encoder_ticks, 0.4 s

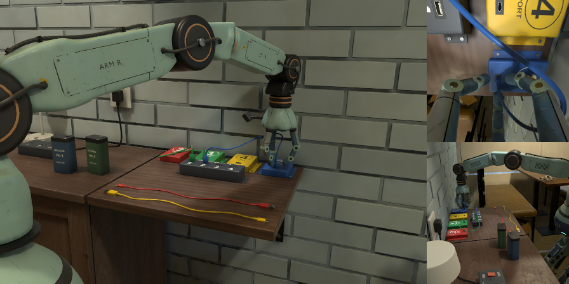R joints 31 63 34 5 74 4, 576 -361 846, 0 0 -100, 80 -59 0, 29, tips 0 -23 146, 20 11 147, -20 12 147. Torso joints 229. Base. Camera -418 -411 1159, 94 22 -26, 23 -97 1
2402,2765,2439,2106,2895,2097,29,0,-23,146,20,11,147,-20,12,147,229,0,0,2048

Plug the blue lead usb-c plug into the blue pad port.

2402,2764,2440,2106,2895,1927,30,0,-23,146,20,11,147,-20,12,147,229,0,0,2048
